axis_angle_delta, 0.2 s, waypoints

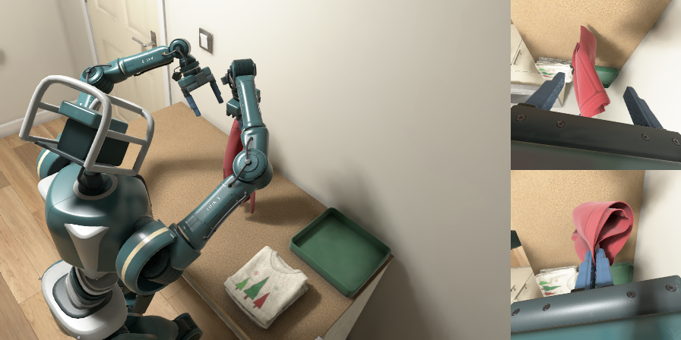R 511 -28 381, 13 3 -99, 98 15 14, 4. L 515 149 362, 10 -58 -81, 99 -1 12, 90. Base. Camera -205 -701 1097, 56 48 -67, 70 -71 9

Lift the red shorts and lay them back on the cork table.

right position: -0.3 0.0 0.0; rotation: 0.00 0.00 1.00 6.2; gripper: 0.0
left position: -0.1 -1.2 0.1; rotation: 0.00 1.00 -0.02 0.9
base: 0.0 0.0 0.0
